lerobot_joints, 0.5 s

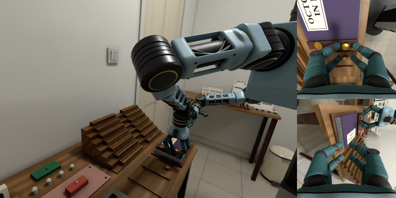R joints 33 24 -59 72 107 -63 -93, 407 32 90, -25 85 -47, -13 45 88, 12, tips 18 -14 131, 19 14 131, -19 14 131, -19 -14 131. L joints 56 75 -106 132 -133 63 -88, 261 255 63, 0 0 -100, -93 -37 0, 27, tips 18 21 131, 19 -22 131, -19 -19 131, -19 19 130. Torso joints 812. Base. Camera -101 684 454, 78 -56 -28, -56 -83 8
{"right_j1.pos": 33.1, "right_j2.pos": 23.9, "right_j3.pos": -58.9, "right_j4.pos": 71.6, "right_j5.pos": 107.2, "right_j6.pos": -62.9, "right_j7.pos": -92.6, "right_grip.pos": 11, "right_thumb_x.pos": 18.4, "right_thumb_y.pos": -14.2, "right_thumb_z.pos": 131.1, "right_index_x.pos": 18.6, "right_index_y.pos": 14.1, "right_index_z.pos": 131.1, "right_middle_x.pos": -18.6, "right_middle_y.pos": 14.1, "right_middle_z.pos": 130.8, "right_ring_x.pos": -18.6, "right_ring_y.pos": -13.9, "right_ring_z.pos": 131.0, "left_j1.pos": 55.8, "left_j2.pos": 74.9, "left_j3.pos": -105.5, "left_j4.pos": 132.3, "left_j5.pos": -133.4, "left_j6.pos": 63.1, "left_j7.pos": -88.5, "left_grip.pos": 24, "left_thumb_x.pos": 18.4, "left_thumb_y.pos": 21.3, "left_thumb_z.pos": 131.4, "left_index_x.pos": 18.6, "left_index_y.pos": -21.5, "left_index_z.pos": 131.1, "left_middle_x.pos": -18.6, "left_middle_y.pos": -19.4, "left_middle_z.pos": 130.7, "left_ring_x.pos": -18.6, "left_ring_y.pos": 19.2, "left_ring_z.pos": 130.3, "t1.pos": 811.9, "forward.pos": 0.0, "left.pos": 0.0, "turn_left.pos": 0.0}

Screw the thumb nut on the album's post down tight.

{"right_j1.pos": 33.1, "right_j2.pos": 23.9, "right_j3.pos": -58.9, "right_j4.pos": 71.6, "right_j5.pos": 107.2, "right_j6.pos": -62.9, "right_j7.pos": -92.6, "right_grip.pos": 11, "right_thumb_x.pos": 18.4, "right_thumb_y.pos": -14.1, "right_thumb_z.pos": 131.2, "right_index_x.pos": 18.6, "right_index_y.pos": 14.4, "right_index_z.pos": 131.2, "right_middle_x.pos": -18.6, "right_middle_y.pos": 14.5, "right_middle_z.pos": 130.9, "right_ring_x.pos": -18.6, "right_ring_y.pos": -14.3, "right_ring_z.pos": 131.1, "left_j1.pos": 45.3, "left_j2.pos": 72.0, "left_j3.pos": -96.1, "left_j4.pos": 133.9, "left_j5.pos": -136.6, "left_j6.pos": 67.5, "left_j7.pos": -5.0, "left_grip.pos": 24, "left_thumb_x.pos": 18.4, "left_thumb_y.pos": 21.1, "left_thumb_z.pos": 131.4, "left_index_x.pos": 18.6, "left_index_y.pos": -21.0, "left_index_z.pos": 131.2, "left_middle_x.pos": -18.6, "left_middle_y.pos": -20.8, "left_middle_z.pos": 131.0, "left_ring_x.pos": -18.6, "left_ring_y.pos": 21.0, "left_ring_z.pos": 130.9, "t1.pos": 812.0, "forward.pos": 0.0, "left.pos": 0.0, "turn_left.pos": 0.0}
